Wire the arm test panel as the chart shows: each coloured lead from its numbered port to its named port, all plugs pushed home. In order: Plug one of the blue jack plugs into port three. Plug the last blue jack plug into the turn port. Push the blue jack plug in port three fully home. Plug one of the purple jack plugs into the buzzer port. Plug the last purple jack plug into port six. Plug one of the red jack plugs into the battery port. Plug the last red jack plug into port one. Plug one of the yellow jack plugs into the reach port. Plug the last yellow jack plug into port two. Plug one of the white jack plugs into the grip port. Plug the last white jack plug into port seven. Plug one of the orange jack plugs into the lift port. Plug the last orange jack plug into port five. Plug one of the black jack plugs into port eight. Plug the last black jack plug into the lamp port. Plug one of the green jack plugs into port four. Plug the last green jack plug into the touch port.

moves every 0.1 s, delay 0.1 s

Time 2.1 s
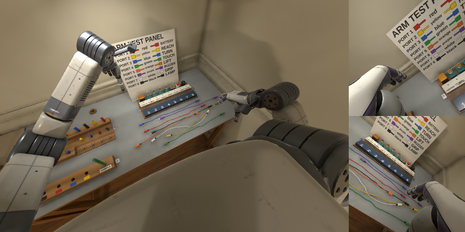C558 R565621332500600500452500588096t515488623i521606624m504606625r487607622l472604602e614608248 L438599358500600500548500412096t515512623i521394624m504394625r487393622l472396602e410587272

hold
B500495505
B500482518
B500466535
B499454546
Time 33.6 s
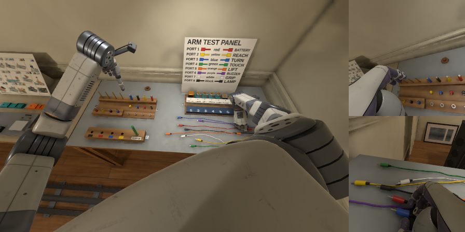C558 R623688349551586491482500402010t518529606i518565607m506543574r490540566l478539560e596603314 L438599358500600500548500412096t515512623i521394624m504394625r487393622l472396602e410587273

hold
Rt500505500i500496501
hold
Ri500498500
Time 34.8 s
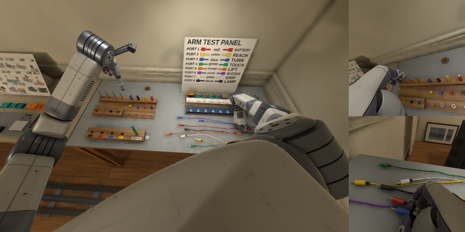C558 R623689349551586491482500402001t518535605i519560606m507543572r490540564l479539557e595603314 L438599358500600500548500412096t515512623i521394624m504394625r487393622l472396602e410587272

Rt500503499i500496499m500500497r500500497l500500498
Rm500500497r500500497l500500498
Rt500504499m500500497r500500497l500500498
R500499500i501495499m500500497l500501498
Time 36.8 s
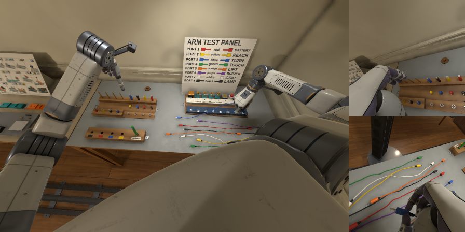C558 R597646353529596505414528457001t518536606i519558608m507545562r490542556l478541551e628576290 L438599358500600500548500412096t515512623i521394624m504394625r487393622l472396602e410587272

R459480514524515504500
R456488517525513505500
R456498519526511506500
R456508520527510507500
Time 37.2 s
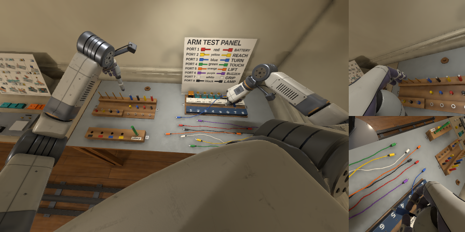C558 R581639360527592530406532485001t518536606i519558608m507545562r490542556l478541551e627585281 L438599358500600500548500412096t515512623i521394624m504394625r487393622l472396602e410587272

R459517520527508508500
R463524520527506509500
R468531521527504510500
R473537522527502511500
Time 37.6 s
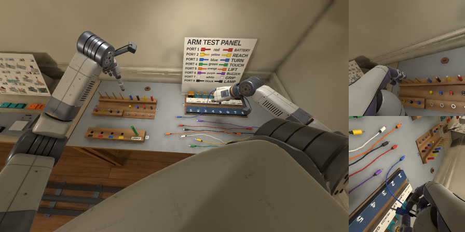C558 R565645369522578558403522506001t518536606i519558608m507545562r490542556l478541551e621600273 L438599358500600500548500412096t515512623i521394624m504394625r487393622l472396602e410587272

R480538521526501511500
R487535519523500511500
R493530516519499510500
R498523513514499507500
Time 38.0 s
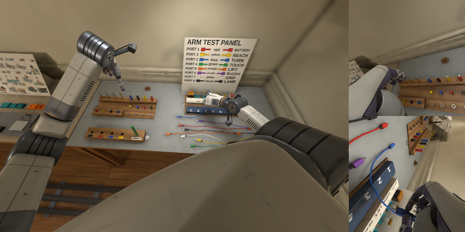C558 R557657378512559580401503512001t518536606i519558608m507545562r490542556l478541551e614609269 L438599358500600500548500412096t515512623i521394624m504394625r487393622l472396602e410587272

R502517509510500505500
R502509505
hold
hold
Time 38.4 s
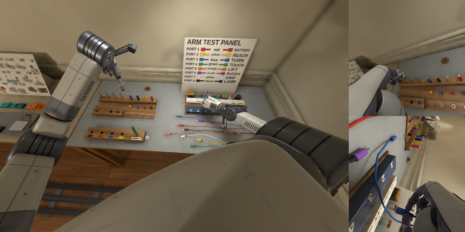C558 R557663381508550586401495512001t518536606i519558608m507545562r490542556l478541551e618603276 L438599358500600500548500412096t515512623i521394624m504394625r487393622l472396602e409587272

hold
hold
hold
R500508500502499499500
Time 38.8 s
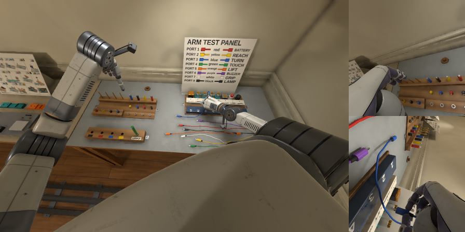C558 R557663381508550586401495512001t518536606i519558608m507545562r490542556l478541551e618603276 L438599358500600500548500412096t515512623i521394624m504394625r487393622l472396602e410587272

R501514499504499498500
R501518499
R500517499
R500514500
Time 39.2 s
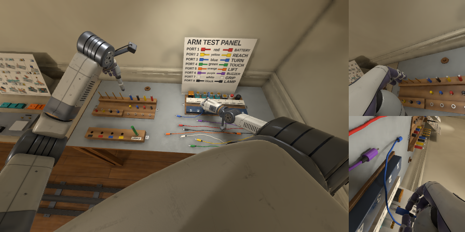C558 R557668381508547588401497511001t518536606i519558608m507545562r490542556l478541551e618602280 L438599358500600500548500412096t515512623i521394624m504394625r487393622l472396602e410587272

R500509500
R500506500
R500505500
R500504500
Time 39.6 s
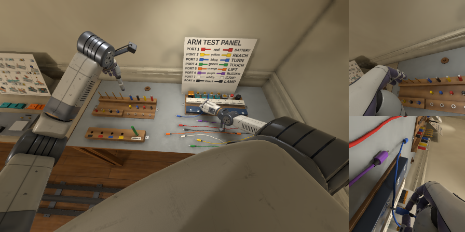C558 R557671381508547588401497511001t518536606i519558608m507545562r490542556l478541551e617602282 L438599358500600500548500412096t515512623i521394624m504394625r487393622l472396602e410587272

R500504499
R500504498
R500504497
hold
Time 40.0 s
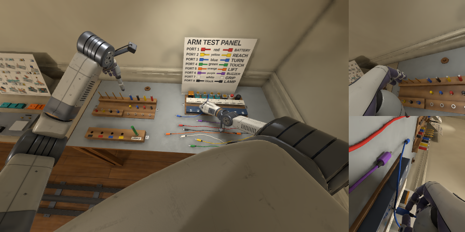C558 R557673381508546588401497511001t517536606i519558608m507545562r490542556l478541551e617602282 L438599358500600500548500412096t515512623i521394624m504394625r487393622l472396602e410587272

hold
hold
R501502500t502508496i501492495m500500501r500501500
R501503500t503515492i503486491m500499502r500501501l500500501
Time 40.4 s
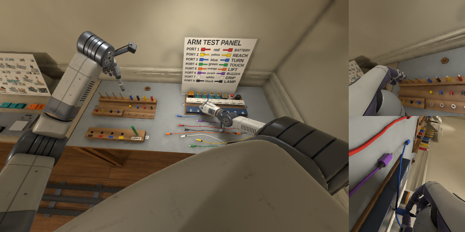C558 R557673380508546588401496511001t517536606i519558608m507545563r490542556l478541551e617602282 L438599358500600500548500412096t515512623i521394624m504394625r487393622l472396602e410587272

R501504500t504522486i505480485
R500505500m499500500
R500506500m500501499r500500499l501500499
R500508500
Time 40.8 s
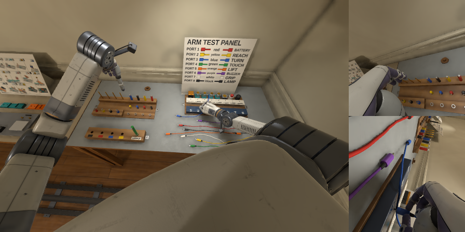C558 R557674381508546588401497511000t517536606i518558608m506545564r490543557l478542552e617602283 L438599358500600500548500412096t515512623i521394624m504394625r487393622l472396602e410587272

R500510499i505479485
R500512499
R500513499
R500513499
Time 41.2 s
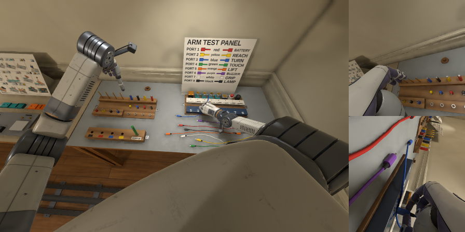C558 R557675381508546589401496511000t516537606i518558608m507545563r490543556l478541551e616603285 L438599358500600500548500412096t515512623i521394624m504394625r487393622l472396602e410587273

R500512498
hold
R500508497
R500505497
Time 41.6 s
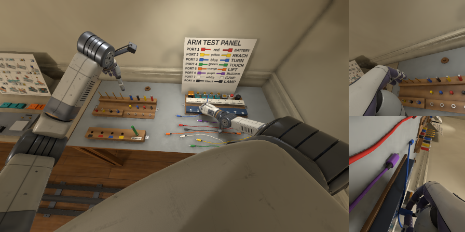C558 R557676382508545589401496511000t514537605i518558608m507545563r490543556l478541551e616603285 L438599358500600500548500412096t515512623i521394624m504394625r487393622l472396602e410587273

R500502498
R500499498
R500499498
R500499498
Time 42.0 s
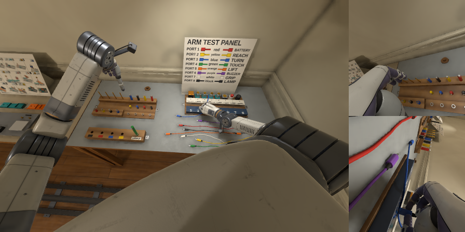C558 R557675381508547588401497511000t515537606i518558608m507545563r490543556l478541551e616603283 L438599358500600500548500412096t515512623i521394624m504394625r487393622l472396602e410587272

hold
hold
hold
hold
R500500496t504519488i504482488
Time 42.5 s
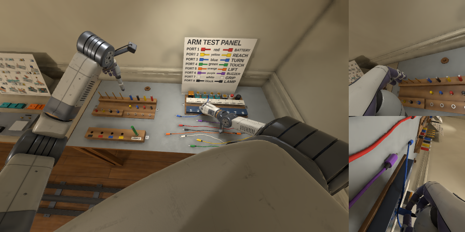C558 R557675381508546588401497511000t516537606i518558608m507545563r490543556l478541551e616603283 L438599358500600500548500412096t515512623i521394624m504394625r487393622l472396602e410587272

R499500492t502508496i502492496
R499498488t500499500i500501500
R499496483t500497500i500502499
R499491480t500495500i499504499
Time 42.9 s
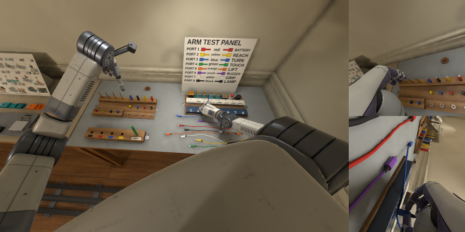C558 R557675377508547588401497511001t516536606i519559608m507545563r490543556l478541551e617603279 L438599358500600500548500412096t515512623i521394624m504394625r487393622l472396602e410587272

R499487481500500501500t501493500i499507499m500499504r500499502l500500502
R499484482501502506500m500500506r500498506l500499503e509492484
R499482483501504513500t501497500m500500506l501498506e512485492
R500480484501506522500m500500505l501498505e513481498
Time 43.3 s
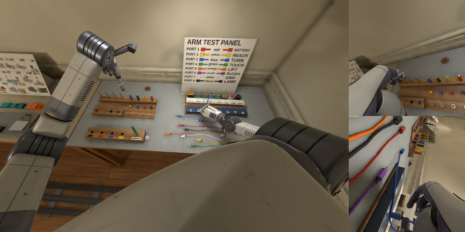C558 R557669370507547588402489513011t517529606i518565607m507545569r490541561l478540555e621600272 L438599358500600500548500412096t515512623i521394624m504394625r487393622l472396602e410587272

R500480483500507528500m500499504r500500502l500500503e512482499
R499480482498508532500m500499504r500500502l500500502e509487497
R498481482497509532500r500500502l500500502e506492492
R495482482494509532500r500500502e503497487
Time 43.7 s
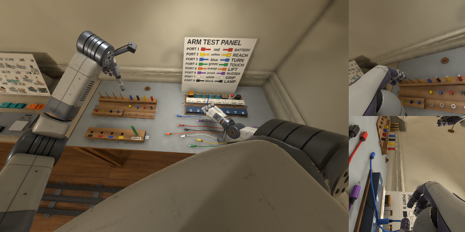C558 R556660363496550586416452525011t517529606i518566607m507544574r490540564l478539558e624594271 L438599358500600500548500412096t515512623i521394624m504394625r487393622l472396602e409587272

R491484482492509532500r500500502e500502485
R486488485490509531500e496509483
R481492488489510530500e491515483
R477496494487510528500
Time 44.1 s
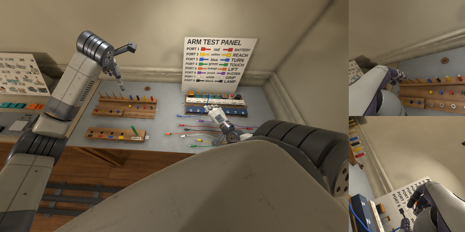C558 R551656356484558580446427542011t517529606i518566607m507544574r490540566l478539559e623597265 L438599358500600500548500412096t515512623i521394624m504394625r487393622l472396602e410587272

R475500497485511528500
R475504500483511527500
R475506502482512525500
R475508503481513524500e473530487
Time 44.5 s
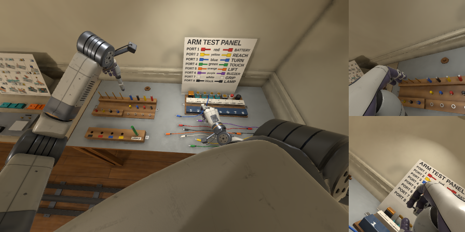C558 R540657355472567569483426565011t517529606i518566607m507544574r490540566l478539559e615608257 L438599358500600500548500412096t515512623i521394624m504394625r487393622l472396602e410587272

R476510503481514523500e473527494
R477513504480516521500e475524501
R479514505479517519500
R479516504478519518500
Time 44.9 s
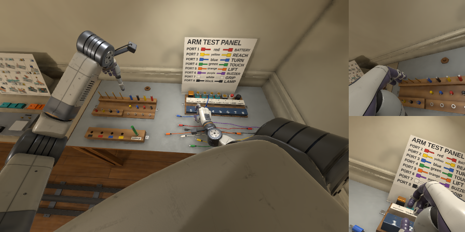C558 R531662356465575555518447583011t517529606i518566607m507544574r490540566l478539559e604618257 L438599358500600500548500412096t515512623i521394624m504394625r487393622l472396602e410587272

R480517503479520516500
R481519503479521515500
R482519503480522513500
R483519503482521511500
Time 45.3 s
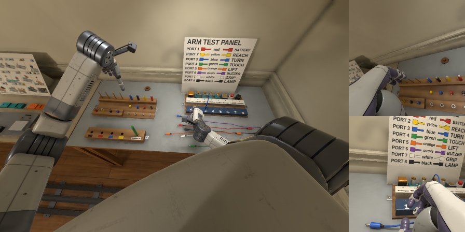C558 R523669357462582543551479584011t517529606i518566607m507544574r490540566l478539559e591627260 L438599358500600500548500412096t515512623i521394624m504394625r487393622l472396602e410587272

R485517502484519508500
R489514502488516506500
R493509501492511504500
R497505501496506502500
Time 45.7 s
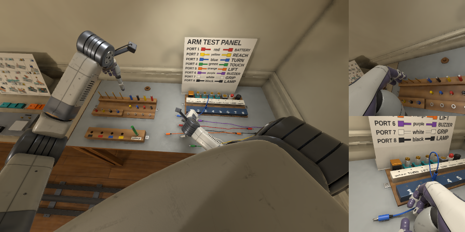C558 R518675357463585537569499572011t517529606i518566607m507544574r490540566l478539559e577633261 L438599358500600500548500412096t515512623i521394624m504394625r487393622l472396602e410587272

hold
R500501500499501500500
hold
R500500500
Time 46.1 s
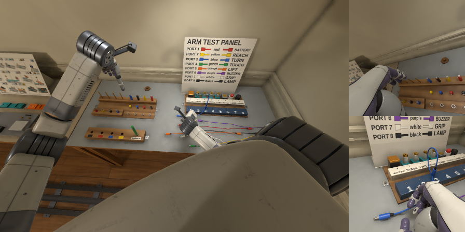C558 R518676357463586536571501571011t517529606i518566607m507544574r490540566l478539559e575634261 L438599358500600500548500412096t515512623i521394624m504394625r487393622l472396602e410587272

hold
R498501502t500498500i499501500
R494504506
R489507511500499500500i500501500
R484511515
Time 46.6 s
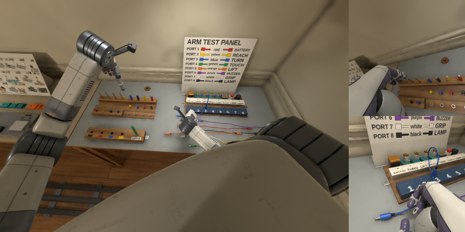C558 R516676359463586536571500571013t517527606i517567608m507544574r490540566l478539559e573634264 L438599358500600500548500412096t515512623i521394624m504394625r487393622l472396602e409587272

R482515516
R483518514500499500500
R488518511
R493517507
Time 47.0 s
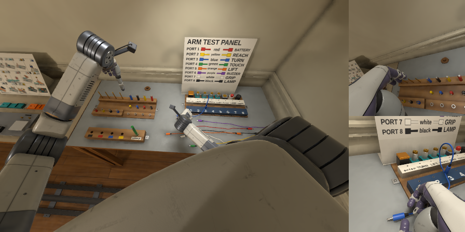C558 R510683365463586535570500572014t517527606i517567607m507544574r490540566l478539559e567636269 L438599358500600500548500412096t515512623i521394624m504394625r487393622l472396602e410587272

R496515504
R499512501
R500508500
hold
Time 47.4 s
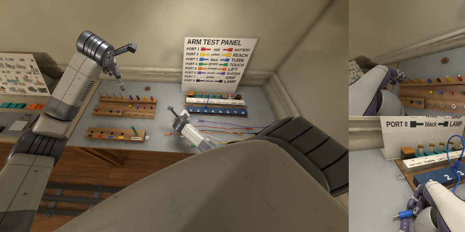C558 R508688366463586535570500572014t517527606i517567607m507544574r490540566l478539559e565636270 L438599358500600500548500412096t515512623i521394624m504394625r487393622l472396602e410587272

hold
hold
Rt500505500i500495500
hold
Rt501504500i501495500
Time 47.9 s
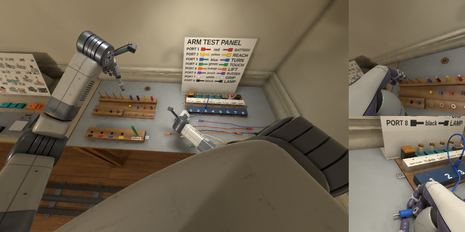C558 R508688366463586535570500572010t517529606i518564608m507544574r490540566l478539559e565636270 L438599358500600500548500412096t515512623i521394624m504394625r487393622l472396602e410587272

Ri501495500
Rt500497500i500499500
Rt500501499i500497499m500500499r500500499
Rt501505498i501494497m500500497r500500497l501500497
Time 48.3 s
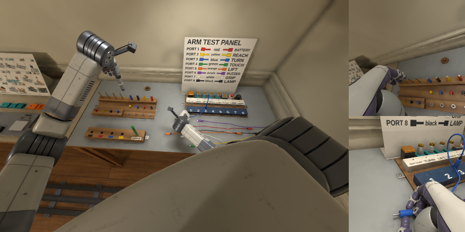C558 R508688366463586535570500572008t517530606i518561608m507544574r490540566l478539559e565636270 L438599358500600500548500412096t515512623i521394624m504394625r487393622l472396602e410587272

Rt501506497
R500502499t501506498i501494498m500500497r500500497
Rm500500497r500500497l501500498
Ri501495498m500500497l501500498
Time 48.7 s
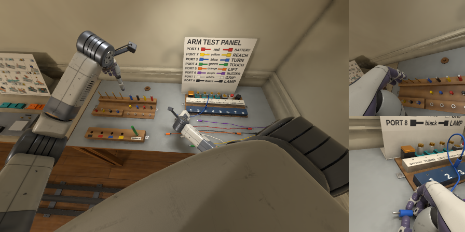C558 R508689366463586535570500572004t518533606i519558607m507544570r490540563l479539556e565636270 L438599358500600500548500412096t515512623i521394624m504394625r487393622l472396602e410587272

R499501500t500506498i501494498m500500497r500500497l500500498
Rm500500497l500500498
hold
Rt500507497i501494497m500500497r500501497l500501498
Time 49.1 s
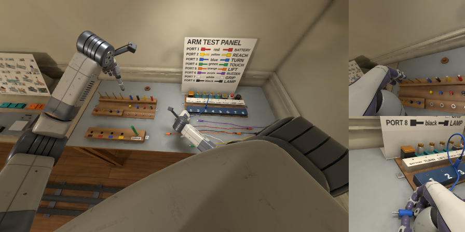C558 R508689366463586535570500572003t518533606i519558607m507544566r490540560l479540554e565636270 L438599358500600500548500412096t515512623i521394624m504394625r487393622l472396602e409587272

hold
hold
R500498500m500501498r500501498l500501499
R500494500501500500500
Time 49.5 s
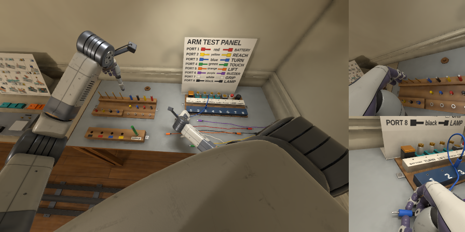C558 R508689366463586535570500572003t518533606i519558607m507544564r490541558l478541552e565636270 L438599358500600500548500412096t515512623i521394624m504394625r487393622l472396602e410587272

R501490500504496500500
R502487500508491499500
R503484501513486499500
R504480502517482498500
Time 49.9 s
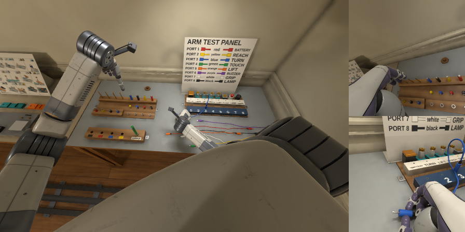C558 R509684366461584538564495577003t517534606i519558607m507545563r490542556l478541551e571635269 L438599358500600500548500412096t515512623i521394624m504394625r487393622l472396602e410587272

R507476503519480497500
R509474503520480496500
R510473503521481494500
R511473503522483493500
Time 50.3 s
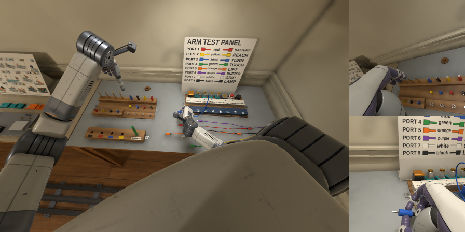C558 R511674368453574548541471586003t518534606i519557607m507545562r490542556l478541551e585630268 L438599358500600500548500412096t515512623i521394624m504394625r487393622l472396602e409587272

R513474504523484492500e516493487
R515475504523485491500e513494488
R516476504523487489500e517491496
R516476505523488487500
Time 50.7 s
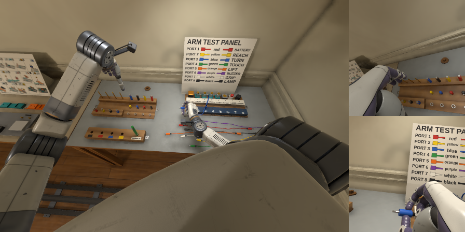C558 R516664370450564558517441579003t518534606i519557607m507545562r490542556l478541551e592627264 L438599358500600500548500412096t515512623i521394624m504394625r487393622l472396602e410587272

R516477507523490486500
R517477508522491484500
R517477509522493483500
R517479509521494481500
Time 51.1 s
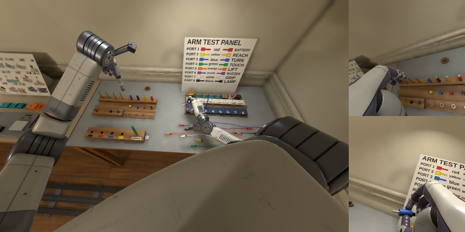C558 R523654373453554570493419558003t518534606i519557607m507545562r490542556l478541551e603619272 L438599358500600500548500412096t515512623i521394624m504394625r487393622l472396602e409587272

R517481511519495479500
R518483513517496477500
R519487516515497476500
R520492518514498476500
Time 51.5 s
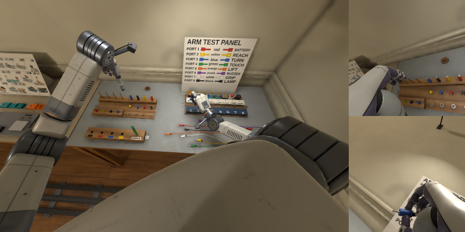C558 R530647378462546580466413534002t518534606i519557607m507545562r490542556l478541551e610611279 L438599358500600500548500412096t515512623i521394624m504394625r487393622l472396602e410587272

R520497521512498475500e511482518
R518502522510498474500e509484518
R516508522507498472500e505488517
R514512522506499472500e502492515
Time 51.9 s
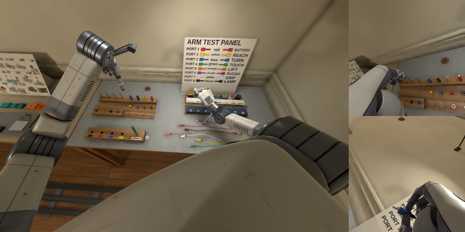C558 R538646386475543587436425519001t518535606i519557607m507545562r490542556l478541551e613605285 L438599358500600500548500412096t515512623i521394624m504394625r487393622l472396602e410587272

R511515521504499471500
R509518520502498471500
R506520519499498471500
R505521519498498472500
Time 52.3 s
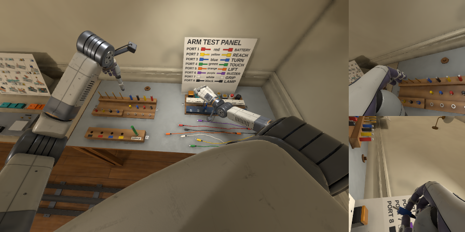C558 R543653395491545589412455514002t518535606i519557607m507545562r490542556l478541551e612604291 L438599358500600500548500412096t515512623i521394624m504394625r487393622l472396602e410587272

R503520516497498475500
R502517513496498478500
R500513508496498483500
R500510506497499488500
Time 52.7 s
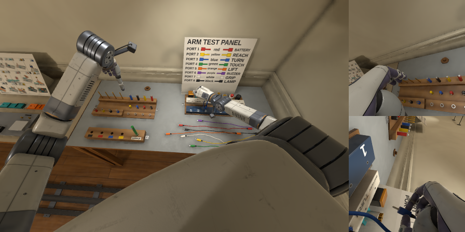C558 R544660401504548587402487512002t518535606i519557607m507545562r490542556l478541551e608606295 L438599358500600500548500412096t515512623i521394624m504394625r487393622l472396602e410587272

R500505503498499493500
R500502501
hold
hold
